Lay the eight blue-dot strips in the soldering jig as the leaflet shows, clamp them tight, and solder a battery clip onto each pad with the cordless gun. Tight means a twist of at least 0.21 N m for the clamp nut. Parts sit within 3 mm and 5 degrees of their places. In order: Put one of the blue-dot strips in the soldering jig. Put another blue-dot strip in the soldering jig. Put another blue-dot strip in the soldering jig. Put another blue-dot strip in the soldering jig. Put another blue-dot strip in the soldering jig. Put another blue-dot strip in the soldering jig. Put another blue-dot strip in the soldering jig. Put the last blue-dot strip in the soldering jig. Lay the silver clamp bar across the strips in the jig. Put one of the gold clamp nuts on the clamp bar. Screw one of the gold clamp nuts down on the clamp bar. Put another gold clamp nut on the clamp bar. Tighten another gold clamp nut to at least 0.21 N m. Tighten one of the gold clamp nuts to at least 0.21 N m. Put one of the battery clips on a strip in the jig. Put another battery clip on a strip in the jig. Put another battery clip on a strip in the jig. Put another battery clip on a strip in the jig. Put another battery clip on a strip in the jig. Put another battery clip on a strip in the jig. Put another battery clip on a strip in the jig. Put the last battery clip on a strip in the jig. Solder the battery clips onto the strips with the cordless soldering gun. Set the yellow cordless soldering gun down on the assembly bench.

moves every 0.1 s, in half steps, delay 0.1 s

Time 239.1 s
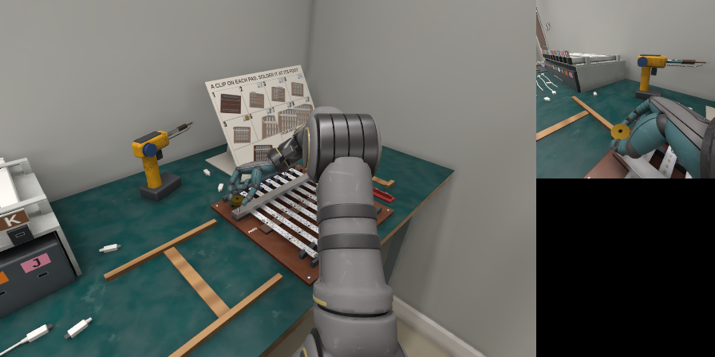C532 R484606384463569438411494546013t512522604i512557605m505538553e524544329

hold
R500500500
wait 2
R500502500498500501500
R499504498495500504500
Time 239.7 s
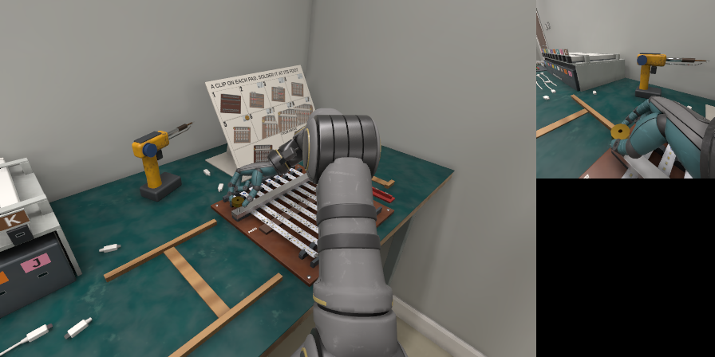C532 R484606384463569438411494546013t512522604i512557605m505538553e525544329

R499506498493500506500
R499506498
R500504500497500503500
hold
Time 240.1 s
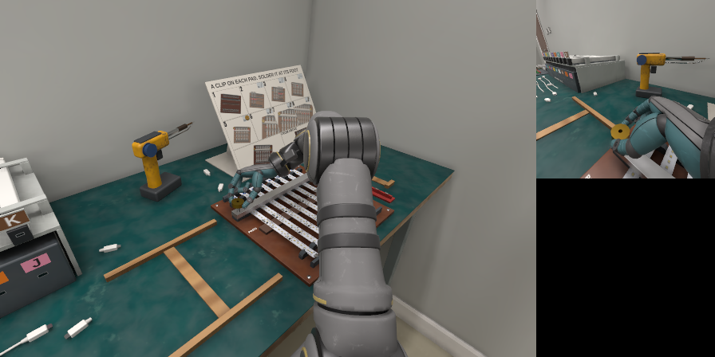C532 R484607384461567436411493546013t512522604i512557605m505538553e525545330

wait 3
R498500499498500501500
R498502499
hold
R500506500498500501500
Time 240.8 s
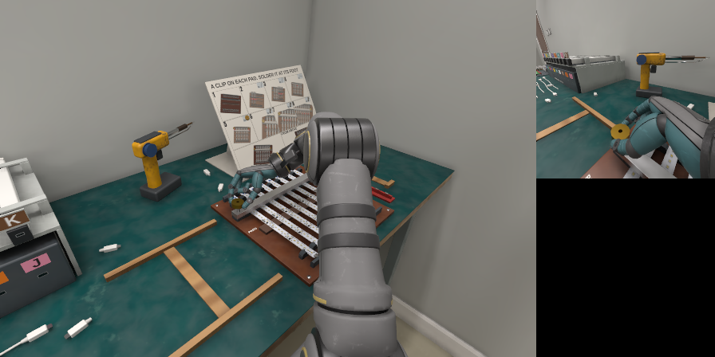C532 R484607383461566435411493546013t512522604i512557605m505538553e525545331

R500506500
R501510502
R501510502
R500498500
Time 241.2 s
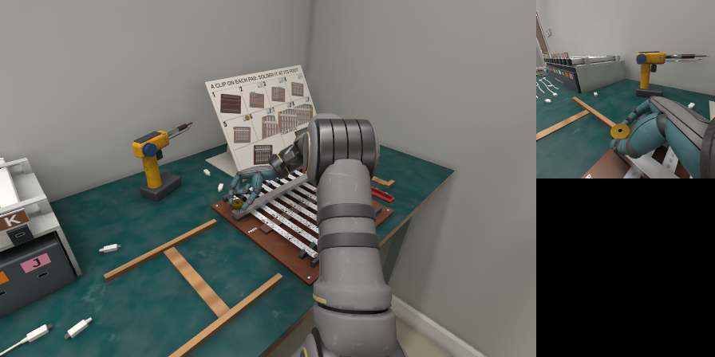C532 R484608383461565435411493546013t513522604i512557605m505538553e525546331

hold
R500496500
hold
hold
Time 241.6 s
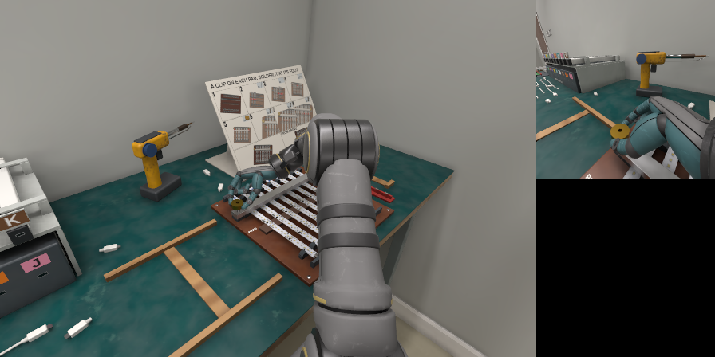C532 R484608383461565435411493546013t513522604i512557605m505538553e525546331

hold
hold
R501498502
R502496501498500501500
R502498501
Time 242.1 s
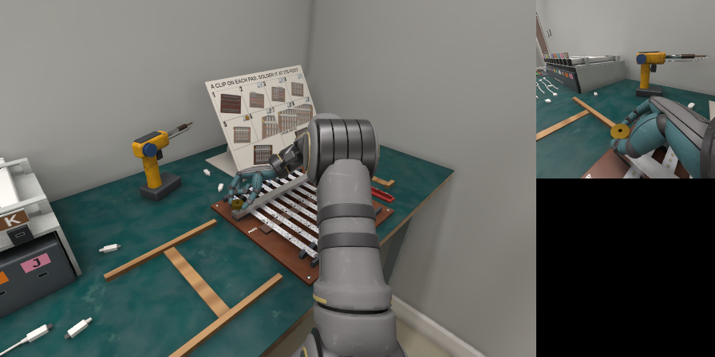C532 R484608384461565435411493546013t513522604i512557605m505538553e525546331

hold
R500502500
R500506500
R500510500
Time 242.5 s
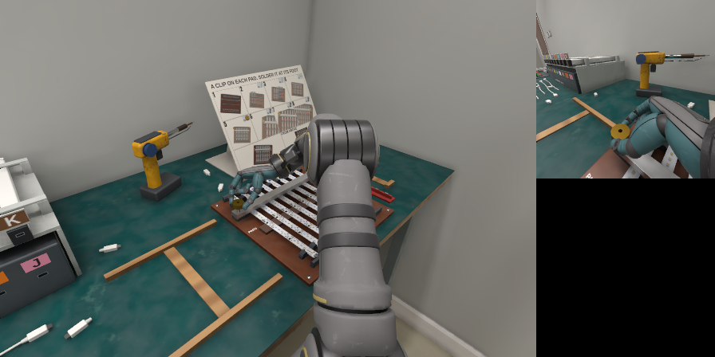C532 R484608384461565434412493546013t512522604i512557605m505538553e525546331

R500512500
R500510500
R498508501
hold
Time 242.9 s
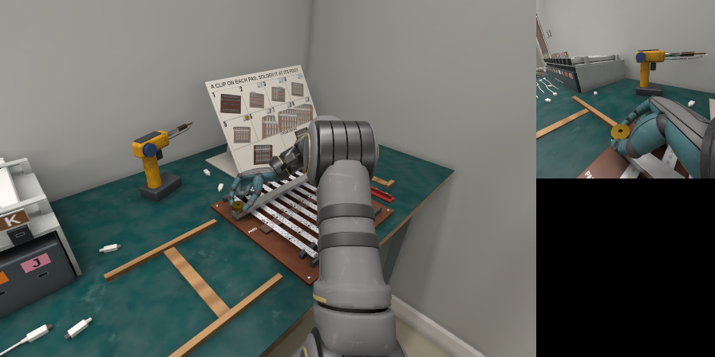C532 R484609384461564434412493546013t512522604i512558605m505538553e525547332

hold
R500498500
hold
hold
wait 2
